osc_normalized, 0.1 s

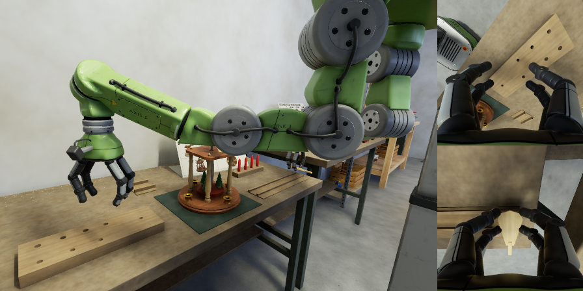R 443 -429 809, -1 1 -100, -1 -100 -1, 30, tips 19 -23 146, 18 23 146, -18 24 146, -18 -24 146. L 431 504 921, 0 0 -100, 74 67 0, 63, tips 19 39 146, 18 -39 147, -18 -39 147, -18 38 146. Base. Camera -91 635 1160, 71 -67 -22, -68 -74 5

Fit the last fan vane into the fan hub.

[0.027, 0.058, 0.025, 0.014, -0.003, -0.014, 0.77, 0.000, 0.000, 0.000, 0.000, 0.000, 0.000, 0.000, 0.000, 0.000, 0.000, 0.000, 0.000, 0.000, 0.000, 0.000, 0.000, 0.000, 0.000, 0.01, 0.000, 0.000, 0.000, 0.000, 0.000, 0.000, 0.000, 0.000, 0.000, 0.000, 0.000, 0.000, 0.000, 0.000, 0.000]
